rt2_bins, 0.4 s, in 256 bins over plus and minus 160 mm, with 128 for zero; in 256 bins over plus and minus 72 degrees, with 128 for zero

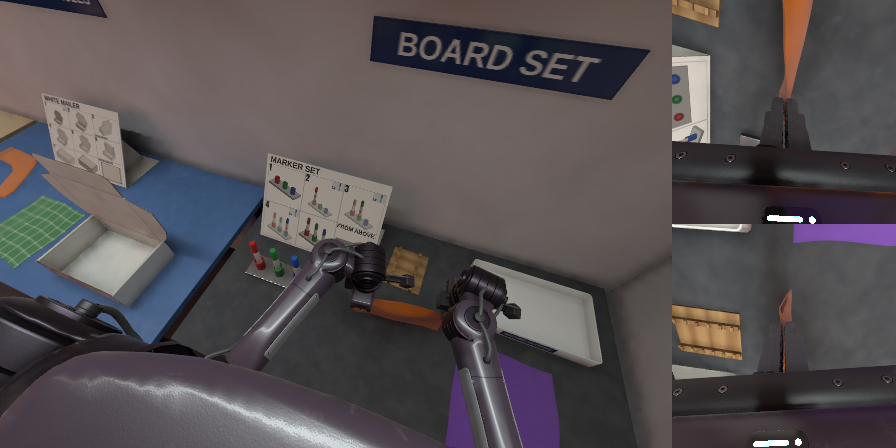R 465 -130 960, 13 2 -99, -98 -14 -13, 2. L 435 77 963, 13 3 -99, -98 -14 -13, 2. Base. Camera 125 28 1650, 58 23 -79, 37 -93 0

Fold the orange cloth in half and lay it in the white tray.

0 128 128 128 128 128 128 255 128 128 127 128 128 128 255 128 128 128
